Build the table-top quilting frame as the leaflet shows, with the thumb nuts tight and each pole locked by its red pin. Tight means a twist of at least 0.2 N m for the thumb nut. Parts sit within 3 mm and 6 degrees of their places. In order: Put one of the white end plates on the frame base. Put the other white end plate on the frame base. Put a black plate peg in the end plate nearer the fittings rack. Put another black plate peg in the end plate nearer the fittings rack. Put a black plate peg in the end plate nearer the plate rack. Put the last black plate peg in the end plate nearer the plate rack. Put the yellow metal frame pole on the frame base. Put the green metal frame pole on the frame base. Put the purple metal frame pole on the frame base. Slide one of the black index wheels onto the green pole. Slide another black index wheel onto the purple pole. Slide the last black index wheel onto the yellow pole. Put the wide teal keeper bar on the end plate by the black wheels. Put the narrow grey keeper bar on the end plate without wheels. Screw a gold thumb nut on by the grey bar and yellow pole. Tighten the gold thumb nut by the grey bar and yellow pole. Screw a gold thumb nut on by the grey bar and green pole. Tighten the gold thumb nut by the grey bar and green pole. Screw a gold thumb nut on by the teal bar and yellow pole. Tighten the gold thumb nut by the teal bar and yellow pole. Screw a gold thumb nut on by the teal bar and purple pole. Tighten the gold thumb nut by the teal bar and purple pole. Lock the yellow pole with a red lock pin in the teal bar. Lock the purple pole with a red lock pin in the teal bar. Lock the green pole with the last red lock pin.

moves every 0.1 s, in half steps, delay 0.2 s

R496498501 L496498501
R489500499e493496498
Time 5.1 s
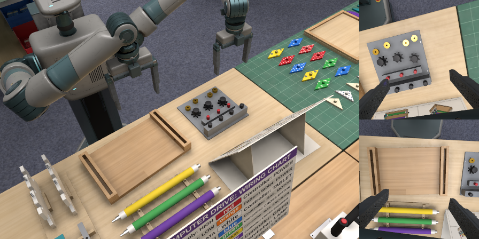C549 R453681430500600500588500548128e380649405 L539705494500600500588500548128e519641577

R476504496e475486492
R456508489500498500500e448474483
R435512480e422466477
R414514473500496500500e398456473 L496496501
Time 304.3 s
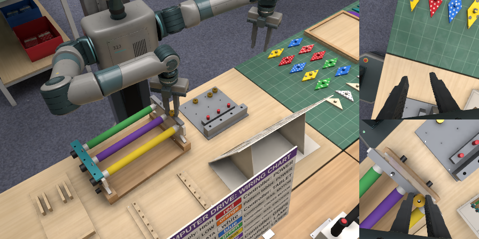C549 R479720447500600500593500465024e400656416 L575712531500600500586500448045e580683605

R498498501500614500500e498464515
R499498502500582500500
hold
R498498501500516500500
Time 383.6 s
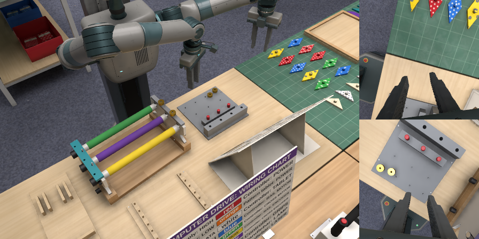C549 R502723490499600500452500412035e431633446 L575712531500600500586500448045e580683605

R543528547501452498500
R543530547499452498500
R543532545499452498500
R540538543500452500500
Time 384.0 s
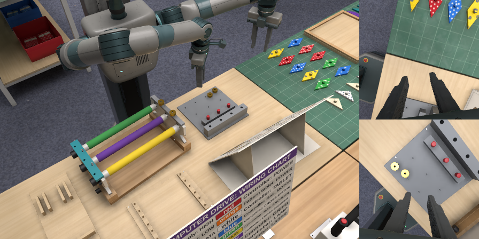C549 R510728498500600500478500402035e441639449 L575712531500600500586500448045e580683605

R537544538500452500500
R530552529499458498500e545546521
R523556519499466498500
R515556511499476498500
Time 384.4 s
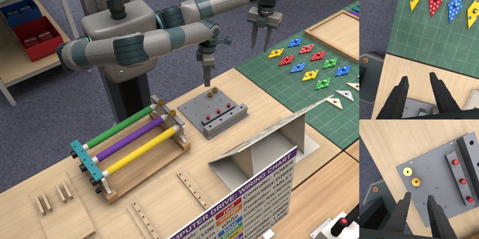C549 R517735505499600500506500400035e450647454 L575712531500600500586500448045e580683605

R508552506500484500500
R503542503
R501532502501496498500
R499520502
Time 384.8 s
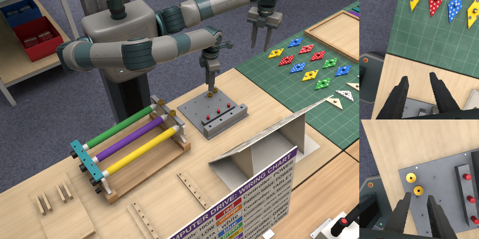C549 R520744506499600500520500402035e455653455 L575712531500600500586500448045e580683605

hold
R498502501500500500500
R498498501
hold
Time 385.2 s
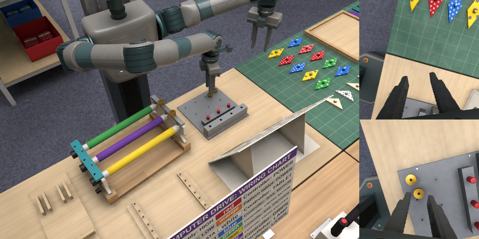C549 R520748507500600500521500402035e456656455 L575712531500600500586500448045e580683605

hold
R497510503
R497524503500500500503
R497536503
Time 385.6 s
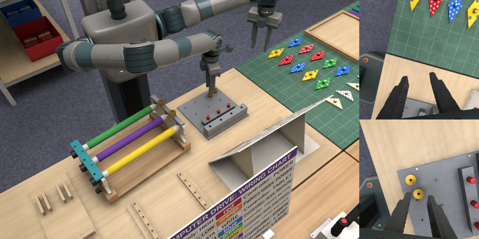C549 R520748507500600500521500402035e456656455 L575712531500600500586500448045e580683605

R499538502500500500496
R499534502
R499530502
R496526501
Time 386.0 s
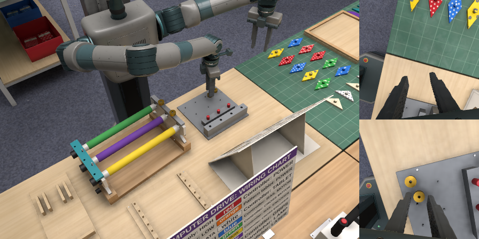C549 R520754507500600500521501402034e457659455 L575712531500600500586500448045e580683605

R498524501
R498516501
R498508501499500498503
hold
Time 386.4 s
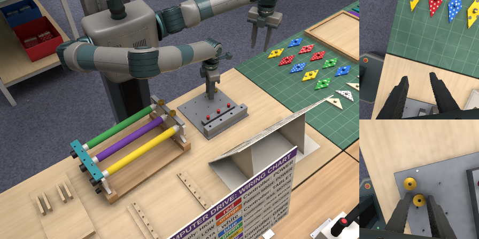C549 R520758507500600500521501402034e459662455 L575712531500600500586500448045e580683605

R496498501500500500496
R496498501500500500500
hold
hold
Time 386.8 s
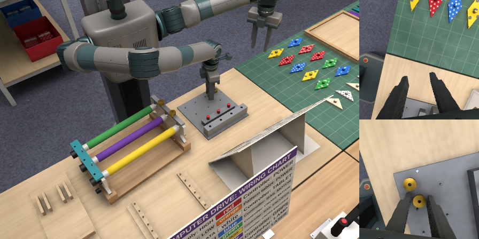C549 R520759507500600500521500402033e459662455 L575712531500600500586500448045e580683605

hold
R498498501500500500467
hold
hold
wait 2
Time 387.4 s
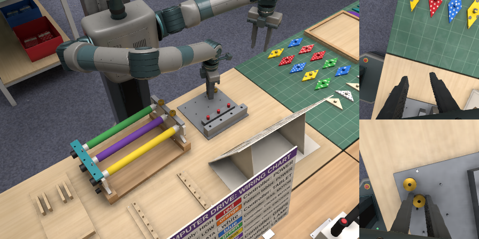C549 R520759507500600500521500402023e459662455 L575712531500600500586500448045e580683605

hold
R496486501
R496474499
R494462500500498500500
R491456498500494500500
R489448497500490500500
R487438491500484500500
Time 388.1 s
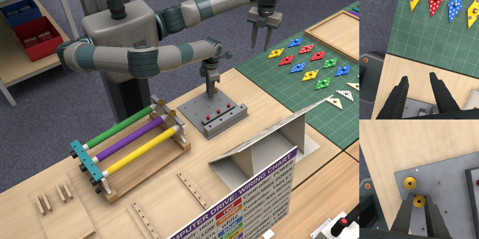C549 R520756507500600500521500402023e458661455 L575712531500600500586500448045e580683605

R482420486500474500500
R478406479500466500500
R473396474500460500500
R470394473500458500500
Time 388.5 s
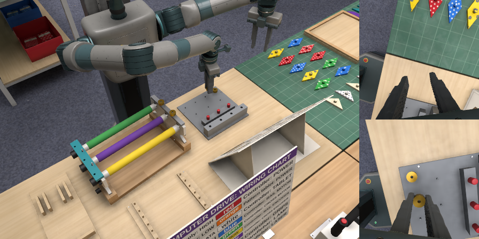C549 R518747506500600500529500404023e455656453 L575712531500600500586500448045e580683605

R468392471500458500500e458458480
R467394469500458500500
R459402463498456501500
R449414455499454502500
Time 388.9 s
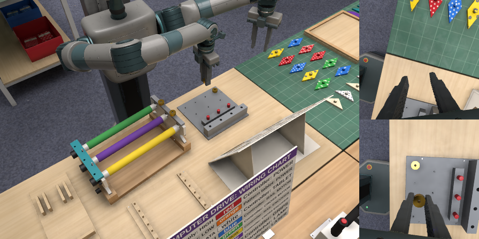C549 R514729501501600500551500414023e447649449 L575712531500600500586500448045e580683605

R434432443501454502500
R423448433501454502500
R417460427500452500500
R412464426498452501500
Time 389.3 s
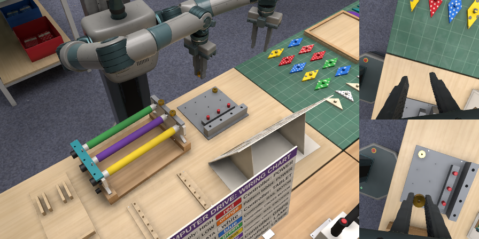C549 R507715494500600500571500430023e438644443 L575712531500600500586500448045e580683605

R413466428500452500500
R413468428501452502500e415512444
R414474425501454502500
R415480421499454502500
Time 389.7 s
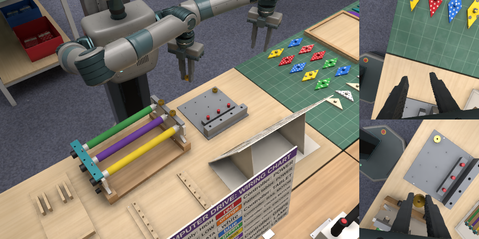C549 R493708481501600500588499452023e424645431 L575712530500600500586500448045e580683605

R416488416498456501500
R416494414499456502500
R414498415501458502500
R414498415501458502500
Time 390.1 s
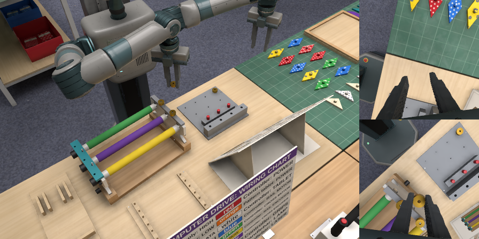C549 R480705468501600500597499477023e409649422 L575712531500600500586500448045e580683606

R414498415498458501500e397520471
R416496414498458501500e392506481
R416494416498458501500
R417494418500458500500e396508490
